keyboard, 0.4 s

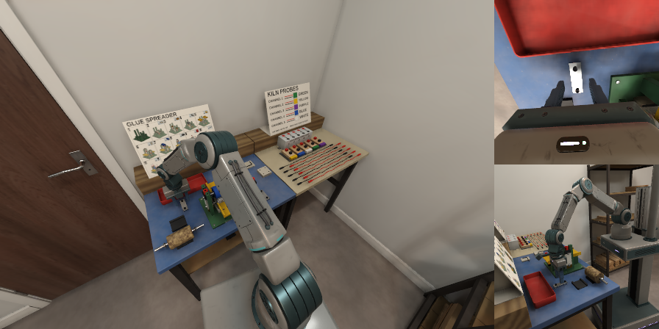R -333 698 508, -1 100 1, 86 0 52, 47. Base. Camera 1544, 0 66 75, 100 0 0

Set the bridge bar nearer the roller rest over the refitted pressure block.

> f23
